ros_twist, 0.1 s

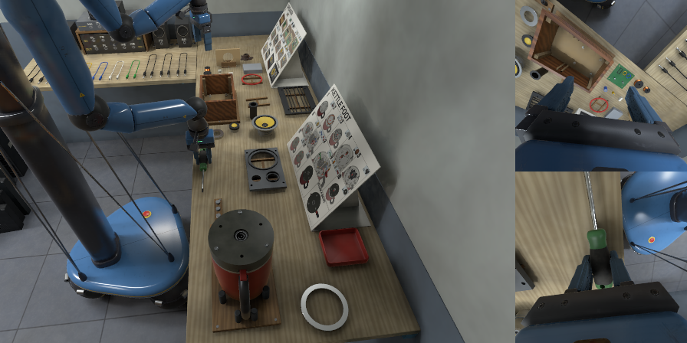R 375 -126 27, 0 0 -100, -97 25 0, 33. L 521 309 270, 0 0 -100, -16 99 0, 94. Base. Camera 229 -1019 841, 27 66 -70, 93 -38 0

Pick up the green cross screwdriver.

right_twist: {linear: {x: 0.000, y: 0.000, z: 0.093}, angular: {x: 0.00, y: 0.00, z: 0.00}}
right_gripper: {position: 0.027}
left_twist: {linear: {x: 0.000, y: 0.000, z: 0.000}, angular: {x: 0.00, y: 0.00, z: 0.00}}
left_gripper: {position: 0.094}
cmd_vel: {linear: {x: 0.000, y: 0.000}, angular: {z: 0.00}}
